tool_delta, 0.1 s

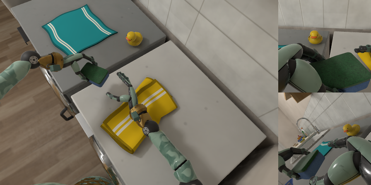R -65 601 307, -95 7 31, 31 0 95, 80, tips 12 16 105, 19 102 98, 3 114 97. L -147 605 376, 62 73 -28, -41 0 -91, 51, tips 13 -5 105, 18 -68 106, 4 -70 105. Camera 710, 5 90 44, 100 -6 0

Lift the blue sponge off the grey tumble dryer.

R501506521499499501499t500499500i500501499m500500500 L500500500500500500485t500495500i500502500m500502500
